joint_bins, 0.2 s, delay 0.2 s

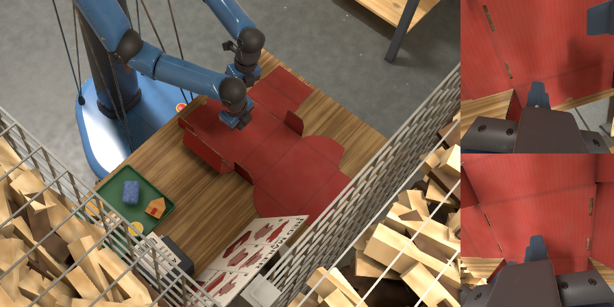R joints -18 16 79 11 -92 18, 513 -34 843, 0 19 -98, 1 -98 -19, 0. L joints -19 2 93 11 -91 -3, 430 53 821, 1 -20 -98, -38 -91 18, 0. Torso joints 746. Base. Camera 1129 -846 2503, -30 38 -87, 74 67 4

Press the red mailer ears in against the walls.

125 130 114 123 139 129 0 114 112 145 116 126 80 1 128 128 128 128
